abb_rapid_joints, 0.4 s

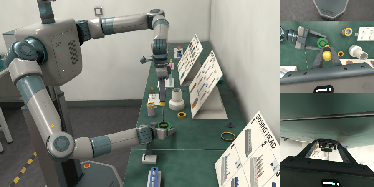R joints 40 28 -63 83 -75 41 -68, 601 47 18, 8 90 -44, -100 9 0, 91. L joints 95 25 -103 100 93 -79 -82, 592 80 189, -1 1 -100, -39 92 1, 29. Torso joints 768. Base. Camera 963 -1026 780, -37 82 -44, 93 37 -9
T_ROB_R: MoveAbsJ [40.1,27.7,-63.4,83.2,-75.4,40.7,-68.3], vmax, fine, tool0;
T_ROB_R: g_MoveTo 91.2;
T_ROB_L: MoveAbsJ [95.3,24.6,-102.7,100.2,93.1,-79.5,-82.0], vmax, fine, tool0;
T_ROB_L: g_MoveTo 28.6;
Set_torso [767.6];
Set_base [0.0,0.0,0.0];

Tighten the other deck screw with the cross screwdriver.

T_ROB_R: MoveAbsJ [40.1,27.5,-63.5,82.9,-75.4,40.8,-68.3], vmax, fine, tool0;
T_ROB_R: g_MoveTo 81.4;
T_ROB_L: MoveAbsJ [94.2,24.6,-102.0,100.4,91.9,-79.4,-139.6], vmax, fine, tool0;
T_ROB_L: g_MoveTo 0.0;
Set_torso [768.5];
